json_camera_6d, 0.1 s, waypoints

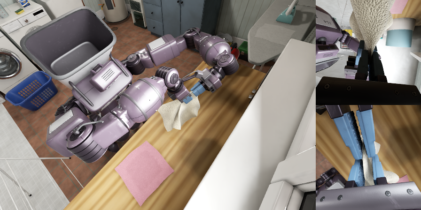R 130 -33 698, 56 42 72, 35 67 -66, 18. L 166 -60 687, -74 63 23, 37 67 -64, 7. Camera 820, -11 -56 -82
{"right": {"position": [0.130, -0.033, 0.698], "rotation": [0.754, -0.616, -0.228, 0.348, 0.669, -0.657], "gripper": 0.018}, "left": {"position": [0.166, -0.060, 0.687], "rotation": [0.563, 0.387, 0.730, 0.373, 0.669, -0.643], "gripper": 0.007}}

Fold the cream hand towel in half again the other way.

{"right": {"position": [0.123, -0.032, 0.697], "rotation": [0.800, -0.583, -0.142, 0.355, 0.651, -0.671], "gripper": 0.014}, "left": {"position": [0.162, -0.057, 0.691], "rotation": [0.487, 0.465, 0.739, 0.374, 0.654, -0.657], "gripper": 0.008}}
